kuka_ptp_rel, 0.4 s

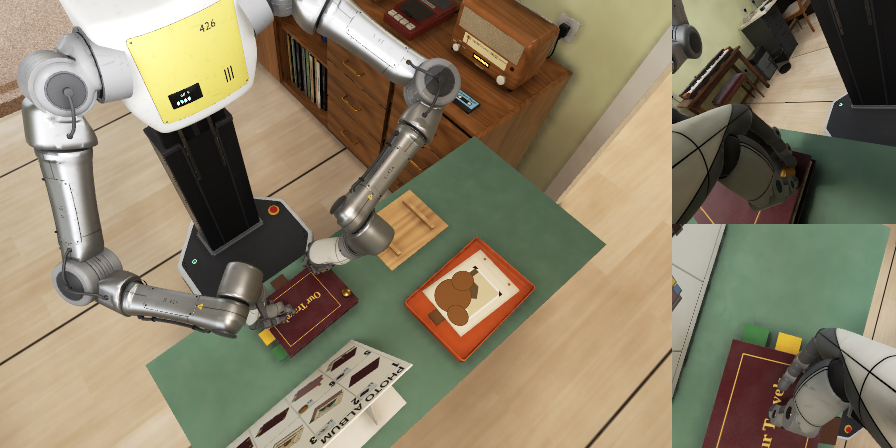R joints 22 30 -30 98 -138 94 -33, 520 -111 54, 24 67 -70, -23 -67 -71, 10, tips 16 32 134, 17 69 135, 8 48 80, -11 44 71. L joints 61 38 -86 101 101 -53 -70, 473 44 52, 2 -1 -100, 66 75 1, 9, tips 17 -39 133, 25 -62 135, 6 -66 136, -11 -46 60. Torso joints 847. Base. Camera 851 -241 1108, -38 32 -87, 63 78 1

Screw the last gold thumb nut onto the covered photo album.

R: PTP_REL {A1 0.02, A2 0.05, A3 0.04, A4 0.24, A5 0.05, A6 0.18, A7 0.12}
R: GRIP(17.6)
R: SET_index({index_x -0.1, index_y 1.0, index_z 0.0})
L: PTP_REL {A1 5.89, A2 -11.81, A3 -3.27, A4 -10.60, A5 2.98, A6 -25.61, A7 -37.29}
L: GRIP(0.6)
SET_torso({t1 -1.2})
